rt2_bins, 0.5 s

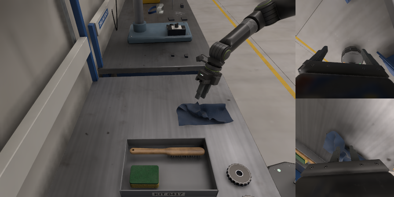R 377 -599 963, 36 -6 -93, -92 15 -36, 30. L 641 234 995, 0 0 -100, 0 -100 0, 110. Camera 1010 -242 1547, -50 -57 -65, -72 69 -5

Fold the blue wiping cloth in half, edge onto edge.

0 138 124 97 129 127 126 185 128 128 128 128 128 128 0
